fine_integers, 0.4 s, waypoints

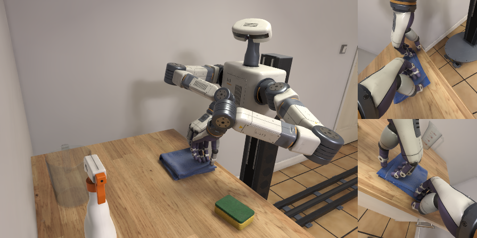R 427 198 30, 4 0 -100, 100 3 4, 14, tips 15 32 125, 21 61 126, 4 62 125, -13 62 122, -27 64 109. L 455 313 41, -1 14 -99, -3 99 14, 19, tips 15 -29 124, 21 -64 125, 4 -64 125, -13 -65 122, -27 -66 110. Camera 915 982 521, -41 -83 -38, -90 43 4
42732,19829,3032,21631,22393,479,1427,1510,3214,12466,2057,6131,12564,395,6151,12508,-1251,6180,12181,-2707,6409,10928,45521,31342,4120,519,-31254,-2174,1934,1487,-2938,12446,2067,-6368,12494,380,-6377,12532,-1267,-6503,12166,-2739,-6637,10957

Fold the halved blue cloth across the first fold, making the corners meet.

42508,19382,2709,21131,22158,1258,1252,1511,3325,12466,2056,6012,12564,395,6053,12510,-1251,6078,12181,-2727,6271,10929,45600,29974,3944,524,-31254,-2174,1951,1513,-3008,12446,2022,-6320,12563,373,-6376,12548,-1266,-6490,12162,-2733,-6614,10954
